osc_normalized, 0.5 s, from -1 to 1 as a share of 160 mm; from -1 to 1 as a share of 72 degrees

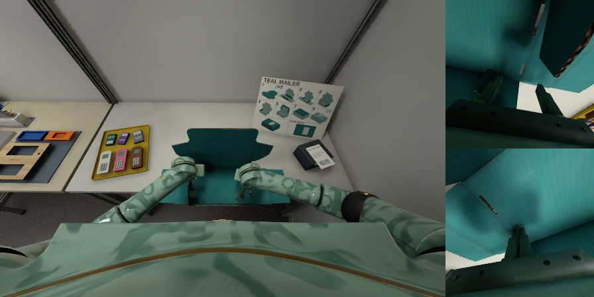R 353 -113 877, 34 -9 -94, 27 96 1, 2. L 382 128 901, 40 0 -91, -1 100 0, 70. Base. Head 0 57. Camera 88 1 1547, 54 0 -84, 0 -100 0

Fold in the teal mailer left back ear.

[0.000, 0.000, 0.000, 0.000, 0.000, 0.000, 1.00, -0.192, 0.421, -0.004, 0.001, 0.027, 0.001, -0.27, 0.000, 0.000, 0.000, 0.000, 0.000]
